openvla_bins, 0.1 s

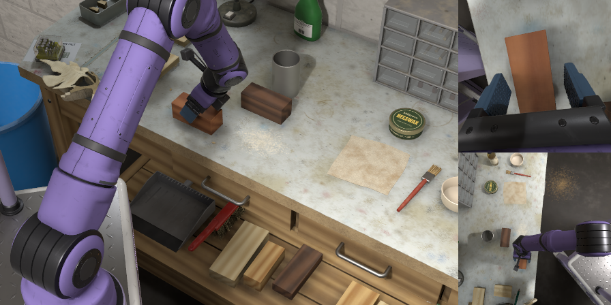R -76 -116 1830, -39 42 82, 57 -59 57, 76. Camera 1270, -2 -70 -71

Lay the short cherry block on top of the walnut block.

128 131 131 128 128 128 207
